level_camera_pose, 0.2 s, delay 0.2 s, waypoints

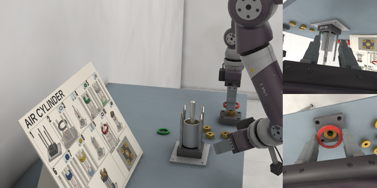R 301 568 1443, 0 100 0, -22 0 -97, 53. L 223 545 1085, -44 57 69, -85 0 -53, 42. Base. Camera 633, 0 35 94, 100 -1 0
R575642611500600500478500403053 L556636521456557569415500447042 B500500500

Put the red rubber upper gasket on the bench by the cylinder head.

R575642610501600499478500402043
